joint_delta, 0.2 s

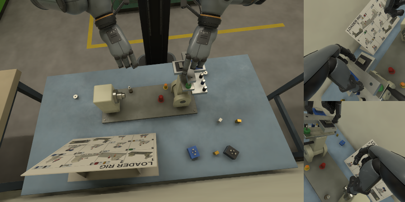R joints 39 69 -26 115 -112 73 -155, 521 -153 307, 0 0 -100, 93 37 0, 19, tips 17 22 108, 26 70 109, 6 44 75, -13 40 67. L joints 47 50 -42 122 47 -81 44, 563 70 303, 1 -1 -100, -91 41 -1, 38, tips 16 -9 124, 27 -82 125, 6 -45 64, -14 -43 57. Torso joints 683. Base. Camera 881 -76 752, -40 -1 -92, 10 99 -5

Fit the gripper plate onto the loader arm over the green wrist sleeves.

R500500500501500500500501t500499500i500500500m500500500r500500500 L495500497500494505500485t504479498i499520497m500500500r500500500 B500500500
